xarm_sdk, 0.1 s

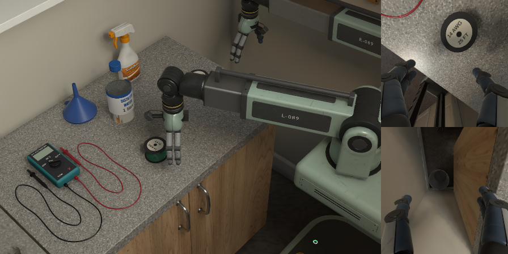R 683 -170 26, 0 0 -100, 0 100 0, 126, tips 0 -75 146, 12 74 147, -12 74 147. L 503 382 77, 0 0 -100, 64 -77 0, 111, tips 0 65 146, 12 -63 146, -12 -63 146. Camera -351 1160 1291, 51 -50 -70, -72 -69 -3
right.set_servo_cartesian([682.7, -169.9, 25.9, -180.0, 0.0, 180.0])
right.set_gripper_position(850)
right.move_thumb(0.0, -74.9, 145.6)
right.move_index(11.5, 73.6, 146.7)
right.move_middle(-11.5, 73.6, 146.8)
left.set_servo_cartesian([503.4, 382.3, 77.3, -180.0, 0.2, 40.0])
left.set_gripper_position(748)
left.move_thumb(0.0, 64.7, 145.7)
left.move_index(11.5, -63.4, 146.3)
left.move_middle(-11.5, -63.4, 146.3)

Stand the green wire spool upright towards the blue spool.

right.set_servo_cartesian([683.0, -170.0, 25.7, -180.0, 0.0, 180.0])
left.set_servo_cartesian([539.7, 395.5, 77.4, -180.0, 0.2, 40.0])
left.set_gripper_position(745)
left.move_thumb(0.0, 64.8, 145.7)
left.move_index(11.5, -63.5, 146.2)
left.move_middle(-11.5, -63.5, 146.2)
